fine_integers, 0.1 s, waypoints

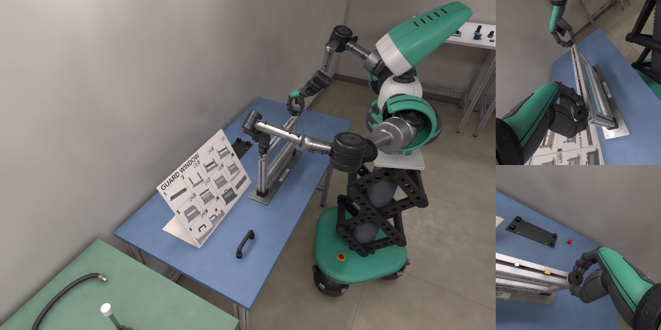R 434 -79 1025, 0 0 -100, 86 -52 0, 25, tips 14 27 124, 24 67 125, 5 67 125, -10 43 56, -22 42 51. L 522 241 1025, 1 0 -100, 6 100 0, 25, tips 16 -26 124, 24 -67 125, 6 -67 125, -10 -43 56, -22 -42 51. Base. Camera 330 1205 1791, 19 -73 -65, -97 -25 -1
43441,-7926,102514,-27342,-15459,-67,2544,1424,2651,12415,2400,6705,12520,543,6686,12511,-1009,4335,5564,-2186,4155,5097,52169,24115,102534,987,31328,-58,2537,1559,-2626,12431,2417,-6660,12539,577,-6667,12533,-992,-4308,5574,-2174,-4164,5096,0,0,0

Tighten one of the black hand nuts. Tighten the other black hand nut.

43404,-7900,102481,-27838,-14624,107,1087,1892,5119,11602,2203,5492,12165,534,5609,12118,-1022,4365,5538,-2108,4049,5209,52041,24085,102608,1954,31359,-40,1027,1609,-4758,11776,2239,-5617,12254,564,-5594,12152,-1030,-4266,5587,-2108,-4069,5168,2,-8,3
